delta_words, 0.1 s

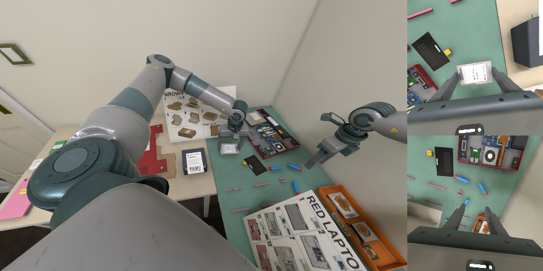R 471 511 290, 1 100 0, 94 -1 34, 60. L 140 610 440, 0 100 0, -100 0 -3, 99. Base. Head 40 49. Camera 665, 0 75 66, 100 0 0

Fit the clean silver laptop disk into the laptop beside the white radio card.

R right 0 L right 30 up 14 away 21 ccw 17 close 10 B500500500
